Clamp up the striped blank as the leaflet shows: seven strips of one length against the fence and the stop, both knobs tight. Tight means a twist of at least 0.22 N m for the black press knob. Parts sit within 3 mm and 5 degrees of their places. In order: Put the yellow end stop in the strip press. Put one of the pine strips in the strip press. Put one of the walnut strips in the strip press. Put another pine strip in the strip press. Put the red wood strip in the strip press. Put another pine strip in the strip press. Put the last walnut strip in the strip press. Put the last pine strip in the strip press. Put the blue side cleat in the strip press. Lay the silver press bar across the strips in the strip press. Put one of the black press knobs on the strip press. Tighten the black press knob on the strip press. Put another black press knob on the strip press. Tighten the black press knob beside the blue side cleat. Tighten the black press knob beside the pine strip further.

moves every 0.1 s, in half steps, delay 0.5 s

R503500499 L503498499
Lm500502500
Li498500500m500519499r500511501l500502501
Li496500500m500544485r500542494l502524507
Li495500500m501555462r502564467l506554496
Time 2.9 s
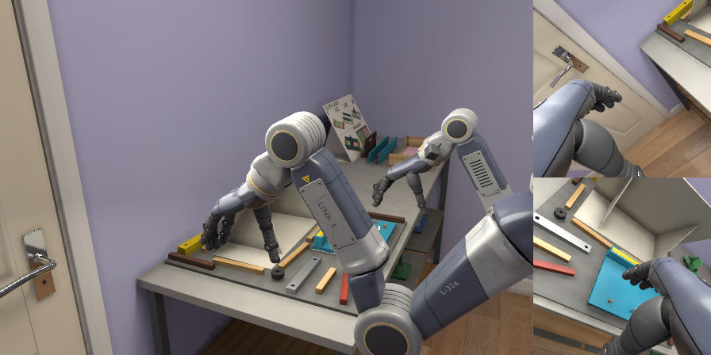C520 R578608488500600500418500558096t515488623i521606624m504606625r487607622l472604602e633623458 L489592412500600500582500442096t515512623i521394624m504394625r487393622l472396602e542606376

Lm502542456r503551448l507561468
Li498500500m502518468r502524456l504538454
Lm501504487r501504479l502512463
Lm501501494l500500484
Lt500499500i500501500m500500496r500499495l501500494
L484506492503500497500t500491501i500509501
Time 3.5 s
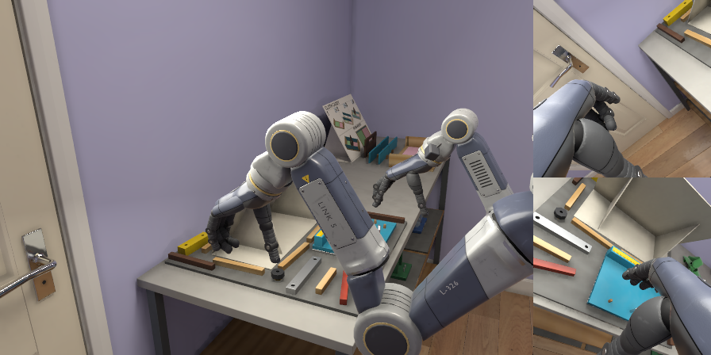C520 R578608488500600500418500558096t515488623i521606624m504606625r487607622l472604602e634623458 L489592411500600500582500442076t515512623i517395624m505447600r488449603l476437606e542606376

L453518482506500494500t500487501i500512501
L420532474508498488500t500485501i500515501r500500499
L393542467511498485500t500487500i500514500
L381544465514498484500t500487500i500513500
L382540468514498484500t500486500i500512500
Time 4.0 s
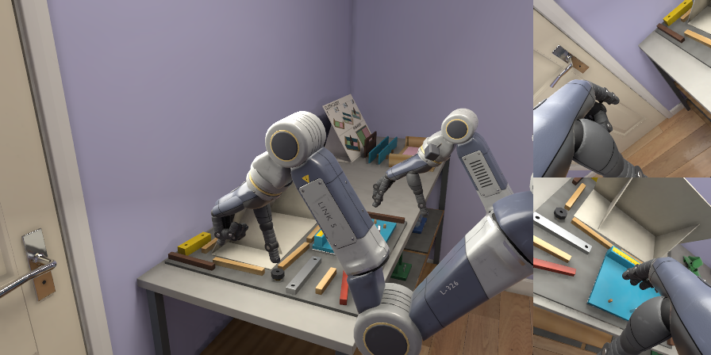C520 R578608488500600500418500558096t515488623i521606624m504606625r487607622l472604602e634623458 L488592411501600500581500442070t515511623i516396624m506456575r490460568l479461560e542606376

L397534473513498487500t500487500i500511500
L421528476509498490500t500494500i500507500m500500499r500500499
L453518484506498496500t500501500i500501500r500500499
L481506494t500498500i499501500r500500499
L498498499501500503500t500492499i500510499
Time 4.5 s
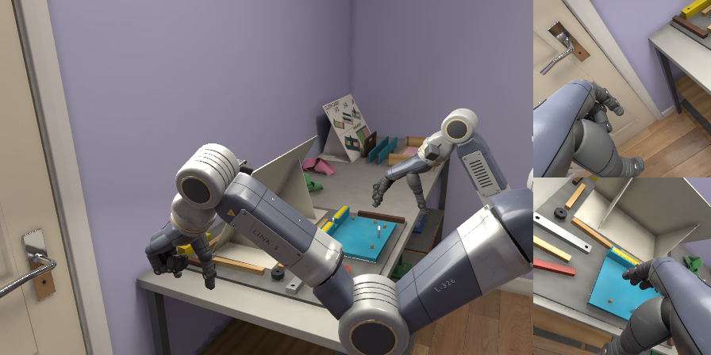C520 R578608487500600500418500558096t515488623i521606624m504606625r487607622l472604602e634623458 L462603404515598510582493443038t515490624i516418625m506456575r490460566l479461559e535600373

Lt500498500i500502500r500500501
R502498501 Lt500492499i501508499r500500499
Lt500502500i500496500m500500501r500500501
Li499496500
hold
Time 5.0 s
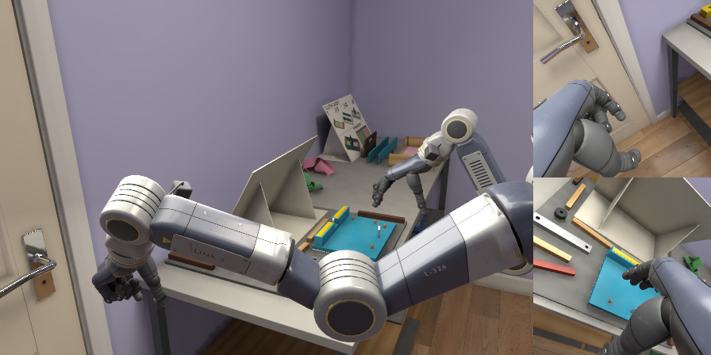C520 R578608487500600500418500558096t515488623i521606624m504606625r487607622l472604602e634623458 L447608400522596516582491443025t515481624i515426625m506456574r490460566l479461559e525588369

L504496501
hold
hold
hold
B501500497
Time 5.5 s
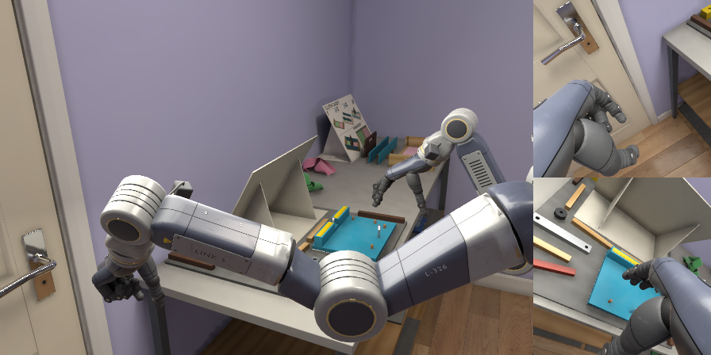C520 R578608487500600500418500558096t515488623i521606624m504606625r487607622l472604602e633623458 L447608400522596516582491443021t515478624i515428625m506456575r490460566l479461559e526589369

B504501489
B509501476
B514501462
B518501450
B522502441
B524502434
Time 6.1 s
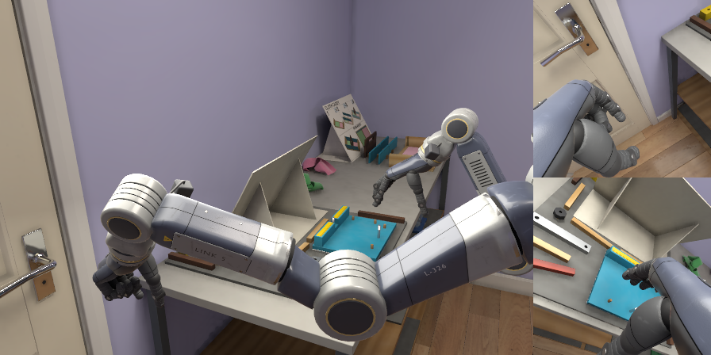C520 R578608488500600500419500558096t515488623i521606624m504606625r487607622l472604602e633623458 L447608402522596516581491442022t515479624i515427625m506456575r490460566l479461559e525589370

B526502429
B526502427
B526502429
B525501433
B522501439
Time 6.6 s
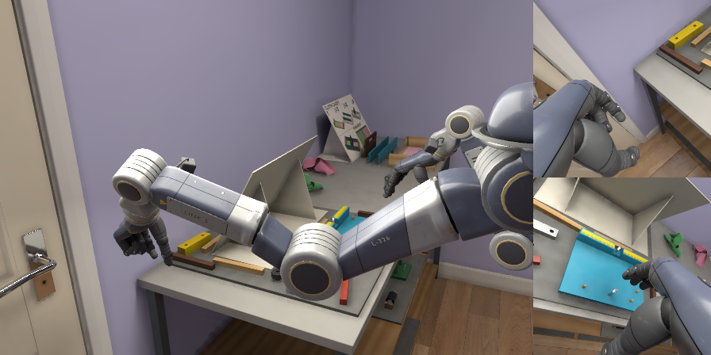C520 R589608502500600500431500572096t515488623i521606624m504606625r487607622l472604602e637623462 L444608441524596512570491429022t515479624i515427625m506456575r490460566l479461559e516588392

B519502448
B515502459
B510501471
B505500484
hold
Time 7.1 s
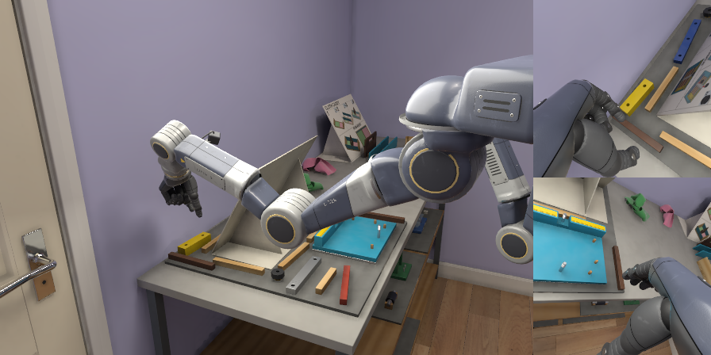C520 R609608519500600500453500588096t515488623i521606624m504606625r487607622l472604602e645623467 L453608499527596505548491413022t515479624i515427625m506456575r490460566l479461559e510588433

hold
hold
hold
hold
hold
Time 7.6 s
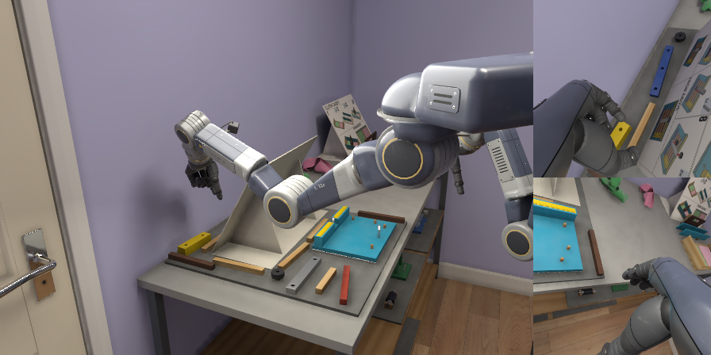C520 R620608525500600500463500593096t515488623i521606624m504606625r487607622l472604602e650623469 L463608523527596501537491408022t515479624i515427625m506456575r490460566l479461559e511589454

hold
hold
hold
hold
L499512497501498484500
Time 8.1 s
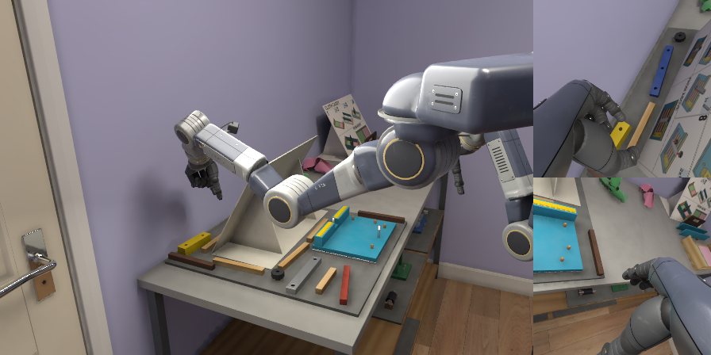C520 R619608524500600500463500593096t515488623i521606624m504606625r487607622l472604602e650623469 L462608523527596502537491408022t515479624i515427625m506456575r490460566l479461559e511588454

L497526495502496467500
L494530494503496465500
L496524494504498470500
L499512496502498482500
hold
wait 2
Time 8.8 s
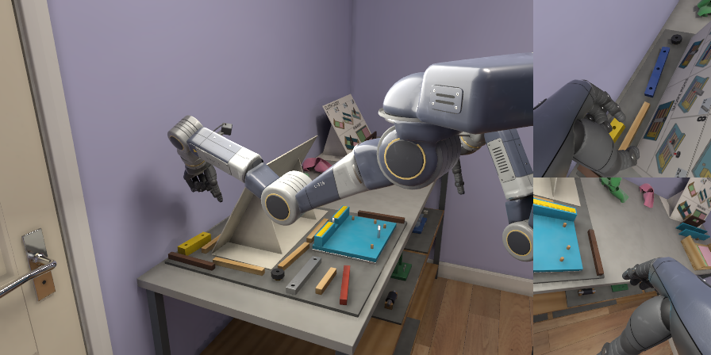C520 R620608524500600500463500593096t515488623i521606624m504606625r487607622l472604602e650623469 L463611522539592503537487408022t515479624i515427625m506456575r490460566l479461559e509586453

hold
L503500497
L505498497
L505498497
hold
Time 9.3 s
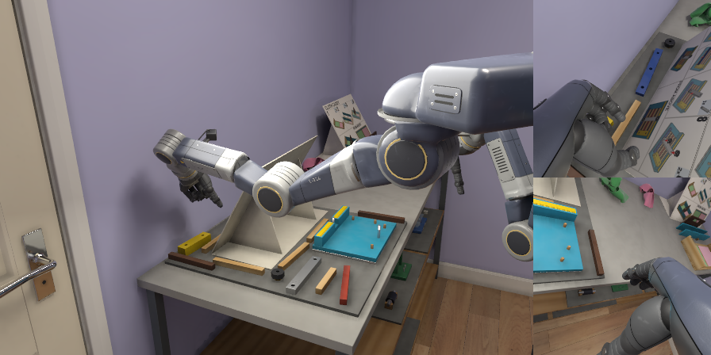C520 R619608524500600500463500593096t515488623i521606624m504606625r487607622l472604602e650623469 L462614522552585505536483408022t515479624i515427625m506456575r490460566l479461559e506581453

hold
hold
L487514500504486508500t500497500i500502500m500500499r500500499
L472532503507470517500t501493499i501506499m500500498r500500498l500499499
L460548506511458525500t500498500i500501500m500500499r500500499l500499500
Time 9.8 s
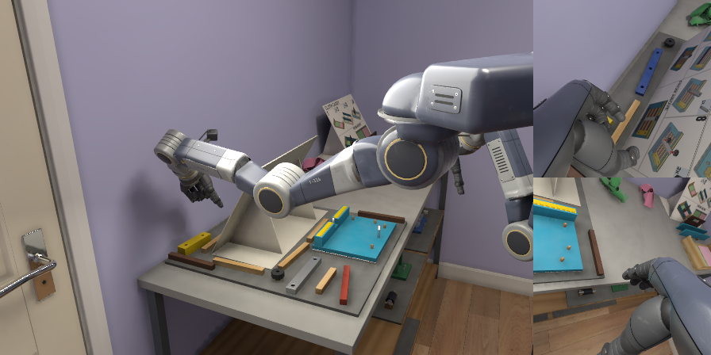C520 R619608524500600500463500593096t515488623i521606624m504606625r487607622l472604602e650623469 L462614522552585504536483408022t515479624i515427625m506456575r490460566l479461559e506582453

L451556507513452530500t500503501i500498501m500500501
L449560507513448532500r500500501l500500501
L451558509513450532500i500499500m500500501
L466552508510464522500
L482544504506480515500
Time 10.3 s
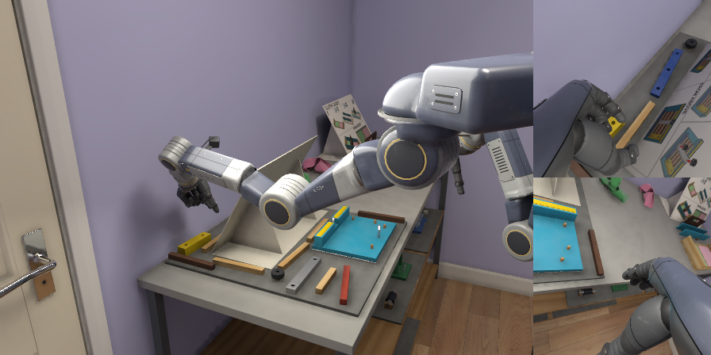C520 R619608524500600500463500593096t515488623i521606624m504606625r487607622l472604602e650623469 L457620523543589515551490415017t516475624i516430625m506456573r490460565l479461559e509588452

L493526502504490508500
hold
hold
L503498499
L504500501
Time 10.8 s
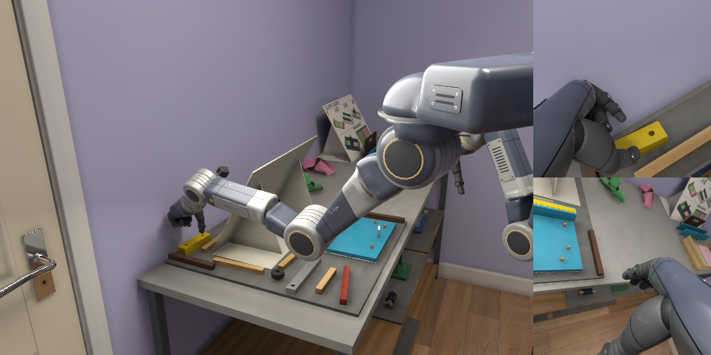C520 R619608524500600500463500593096t515488623i521606624m504606625r487607622l472604602e650623469 L444636526510593536580513442022t515479625i515428625m506456574r490460566l479461560e521604447

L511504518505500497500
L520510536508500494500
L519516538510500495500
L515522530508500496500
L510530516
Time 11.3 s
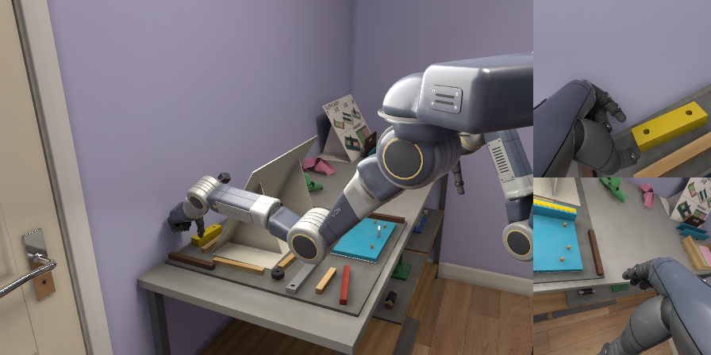C520 R619608524500600500463500593096t515488623i521606624m504606625r487607622l472604602e650623469 L443638526507593537582516444022t515479625i515428625m506456574r490460566l479461560e522605447

L503532503502500501500
L501520496
hold
hold
hold
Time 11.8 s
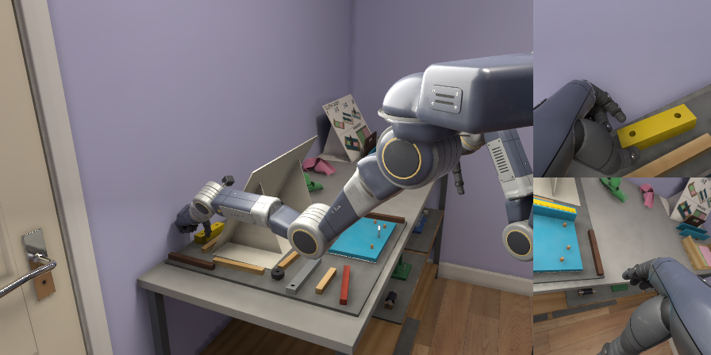C520 R619608524500600500463500593096t515488623i521606624m504606625r487607622l472604602e650623469 L447643535511590543582516445022t515479625i515428625m506456574r490460566l479461560e523604449

L508498509508500496500
L511498518513500492500
L514498521516502490500
L513498519515502492500
L508498509509500497500
L504498501
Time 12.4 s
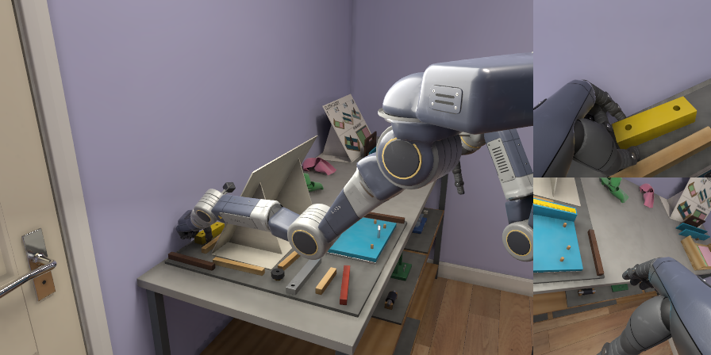C520 R619608524500600500463500593096t515488623i521606624m504606625r487607622l472604602e650623469 L447647535511590543582516445022t515479625i515428625m506456574r490460566l479461560e523604449

hold
hold
L503500499t500494499i500503500
L503502499t500493499i500504500
Lt500494500
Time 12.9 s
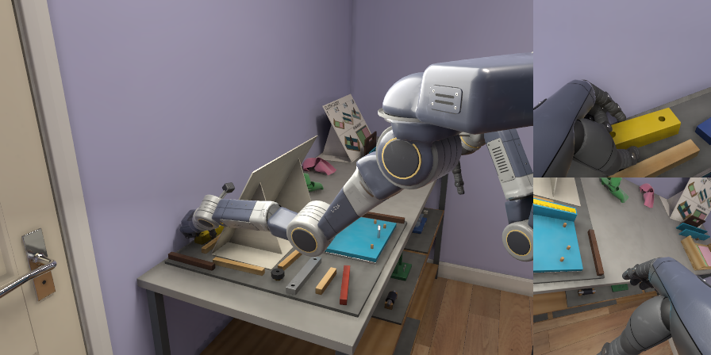C520 R619608524500600500463500593096t515488623i521606624m504606625r487607622l472604602e650623469 L449647540517583553583517447022t515479625i515428625m506456574r490460566l479461560e522603450

Lt500496500i500504500
Lt500496499i500505499
L503498497t501484495i502517495m500500497r500500498l500500498
Lt502472489i504528489r500500497l501500497
Lt503469488i505531488m500500497
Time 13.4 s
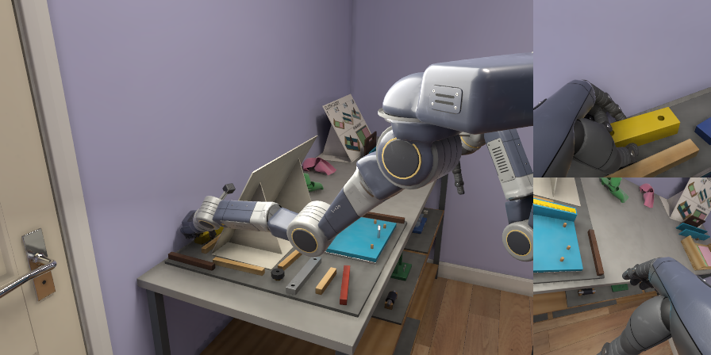C520 R619608524500600500463500593096t515488623i521606624m504606625r487607622l472604602e650623469 L450647541517583554583517447016t515474624i516430625m506456574r490460566l479461560e523603450

L503494499t503469488i505531488m500500497r500500497l501499497
L501480492501500498500m500500497r500500497
L501468484m500500497l500500498
L499464472501500498500t504468487m500500497r500500497l500500498
L495464465501498496500
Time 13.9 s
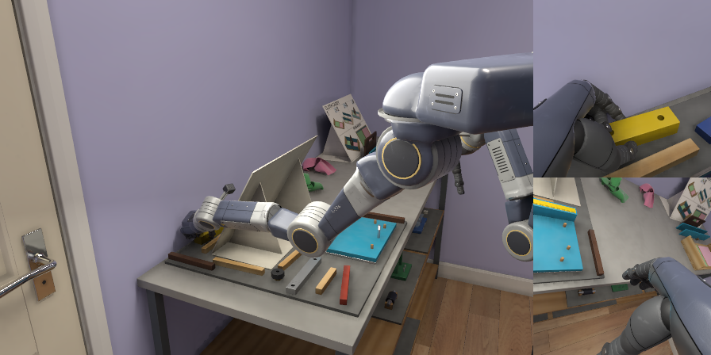C520 R619608524500600500463500593096t515488623i521606624m504606625r487607622l472604602e650623469 L450647540517583554583517447012t515472624i515433625m506456572r490460564l479461557e523603450

L491462451502498494500m500500497r500499497l500499498
L488458435502498492500
L486452415503498491500m500500497l500499498
L487448399503498491500m500499498r500499498
L493448386505498491500
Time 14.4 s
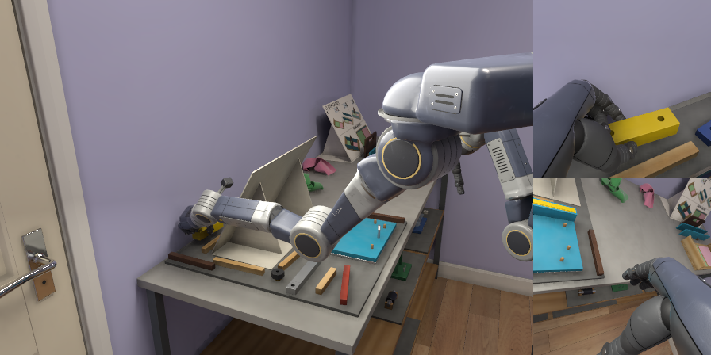C520 R619608524500600500463500593096t515488623i521606624m504606625r487607622l472604602e650623469 L449641536518582554583516447012t515472624i515433625m507456567r490460560l479460554e524605448

L501448380505498491500
L512452380502500492500r499498499
L526458382502502494500
L549464390503506499500
L572470404503510503500
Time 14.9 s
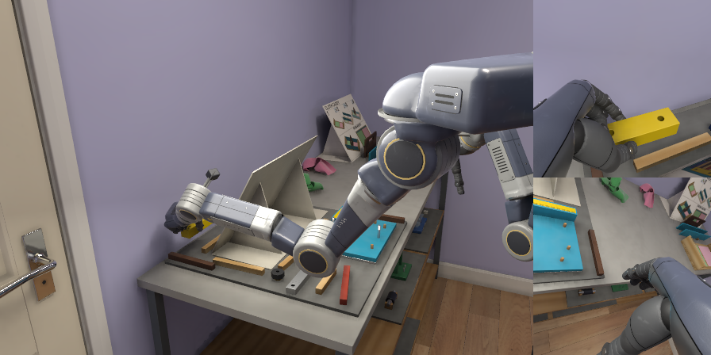C520 R619608524500600500463500593096t515488623i521606624m504606625r487607622l472604602e650623469 L445629514522579557586511450013t515472624i515433625m507456563r490459557l478459552e525610441

L596478431501514509500
L615488458500516513500
L626498481500520513500
L631504499500524513500
L627508518500526513500
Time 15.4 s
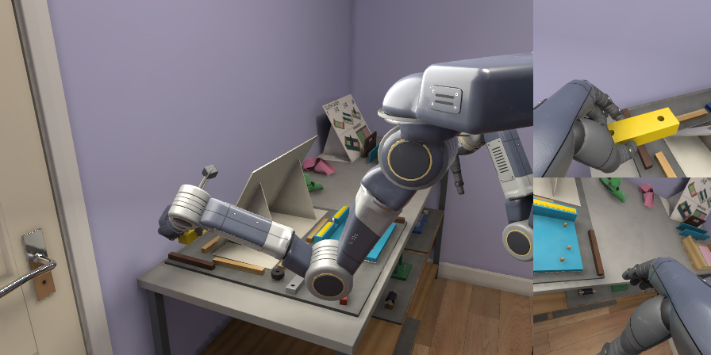C520 R619608524500600500463500593096t515488623i521606624m504606625r487607622l472604602e650623469 L453617483525577559586510450013t515472624i515433625m507455563r490457556l478459551e528616431

L621510536498528512500
L617510547498532512500
L613514554499534510500
L610518563498534506500
L605518570497536503500
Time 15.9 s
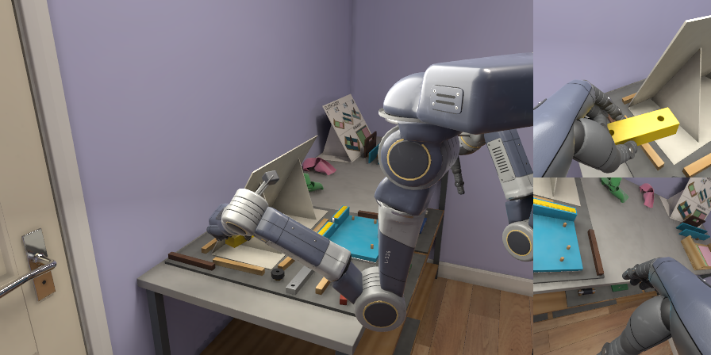C520 R620608524500600500463500593096t515488623i521606624m504606625r487607622l472604602e650623469 L485616475525580554574520436013t515472624i515433625m507455563r490457556l478459551e549625419

L599518577495538503500
L591518582495540503500
L587518588496542501500
L585516593494542498500
L582516596494542498500
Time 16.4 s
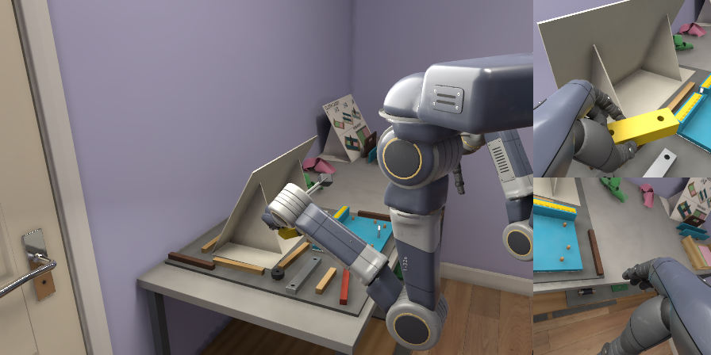C520 R620608524500600500463500593096t515488623i521606624m504606625r487607622l472604602e650623469 L517620490533584543549524416013t515472624i515433625m507455563r490457556l478459551e563626407

L577516599494544498500
L569516596493542496500
L561518590493538496500
L550518578495532496500
L539516566497528497500
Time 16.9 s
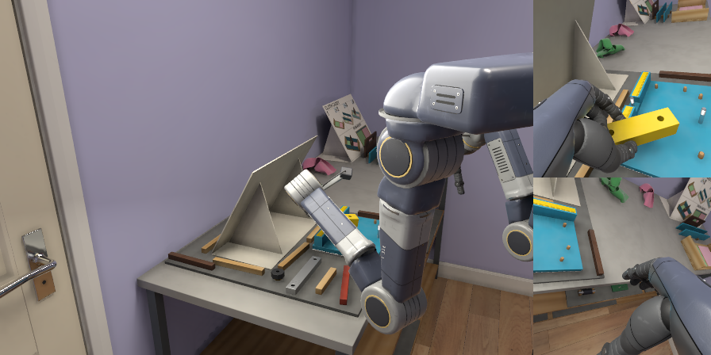C520 R620608524500600500463500593096t515488623i521606624m504606625r487607622l472604602e650623469 L543626513546586522512519403012t515472624i515433625m507455563r490457556l478459551e555626416

L532512557497524497500
L528510549497520497500
L524508544499518497500
L521510538499516497500
L520514536497514497500
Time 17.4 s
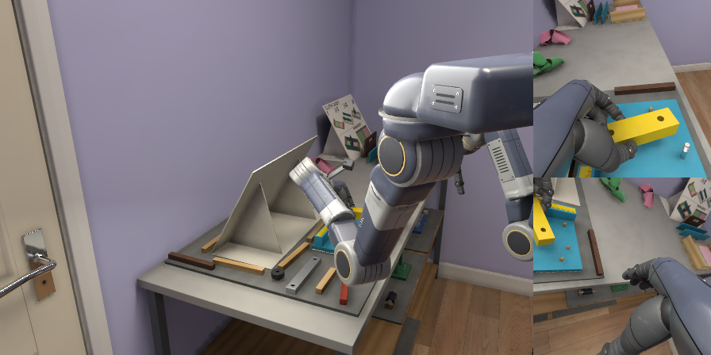C520 R620608525500600500463500593096t515488623i521606624m504606625r487607622l472604602e650623469 L560632537552585498476512404012t515471624i515433625m507455563r490457556l478459551e546618441

L515514530499512497500
L510508516
L503502503500502500500
hold
hold
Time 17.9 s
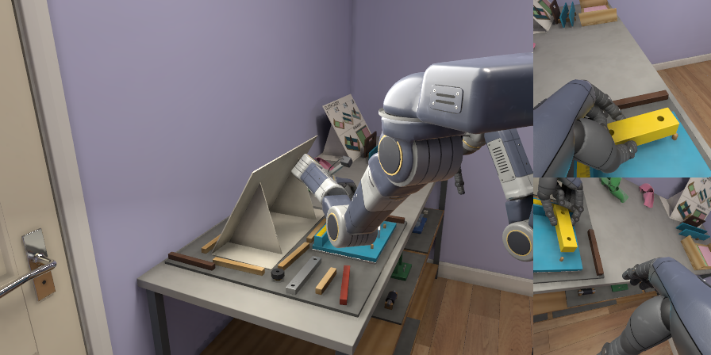C520 R620608524500600500463500593096t515488623i521606624m504606625r487607622l472604602e650623469 L568635549553583484458509410012t515471624i515433625m507455563r490457556l478459551e543606458

hold
hold
L499498497
L497498497t502469487i505530487m500500499
hold
